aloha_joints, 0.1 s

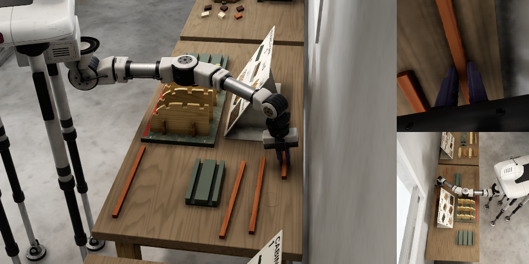R joints 9 92 95 45 91 78 56, 870 -380 19, 19 -7 -98, 92 -35 20, 14. Torso joints 580. Base. Camera 371 -1663 1125, 13 80 -58, 98 -18 -3
[0.163, 1.606, 1.664, 0.789, 1.596, 1.364, 0.969, 0.13, 0.580, 0.000, 0.000, 0.000]

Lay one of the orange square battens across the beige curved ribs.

[0.164, 1.633, 1.653, 0.787, 1.585, 1.390, 0.973, 0.00, 0.580, 0.000, 0.000, 0.000]
